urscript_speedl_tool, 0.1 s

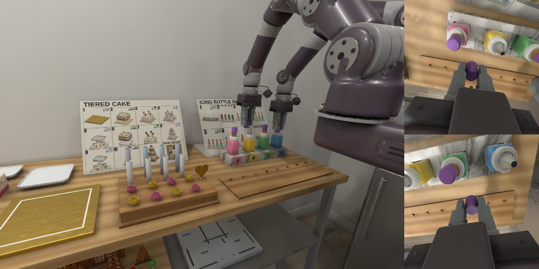R 362 210 852, 0 100 -1, 91 1 42, 23. L 202 182 805, 0 100 -1, 91 1 42, 23. Base. Camera 376, 1 29 96, 100 -3 0

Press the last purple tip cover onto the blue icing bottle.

speedl(in_tool([0.131, 0.149, -0.084, 0.00, 0.00, 0.00]), a=5) # right
rq_move(254) # right
speedl(in_tool([0.071, 0.114, -0.002, 0.00, 0.00, 0.00]), a=5) # left
rq_move(254) # left
set_base([0.000, 0.000, 0.00])
